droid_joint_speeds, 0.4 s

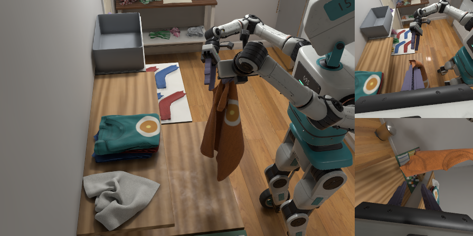R joints 101 57 -90 96 -41 50 -118, 531 -96 1186, 22 85 -47, 45 34 83, 49. L joints 121 25 -78 38 -50 107 128, 535 131 1369, 3 -67 -74, -100 -4 0, 3. Torso joints 399. Base. Camera 837 1024 2006, -11 -74 -66, -99 15 0

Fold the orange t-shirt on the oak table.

[0.02, 0.00, 0.00, -0.01, 0.01, 0.02, 0.05, 0.55, 0.00, 0.00, 0.00, 0.00, 0.00, 0.00, 0.00, 1.00, 0.000, 0.000, 0.000, 0.000]
